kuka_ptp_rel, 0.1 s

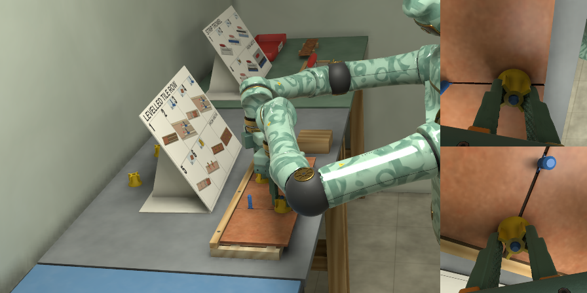R joints 92 16 -76 77 -145 122 163, 576 -73 59, 0 -1 -100, -55 83 0, 26. L joints 87 24 -74 101 122 -127 -163, 497 82 58, 0 0 -100, -98 20 0, 24. Torso joints 230. Base. Camera 193 1489 799, 28 -88 -38, -96 -26 -10

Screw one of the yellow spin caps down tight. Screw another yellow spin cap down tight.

R: GRIP(15.3)
L: PTP_REL {A1 0.10, A2 -0.11, A3 -0.14, A4 -0.05, A5 0.02, A6 -0.14, A7 -0.13}
L: GRIP(15.1)
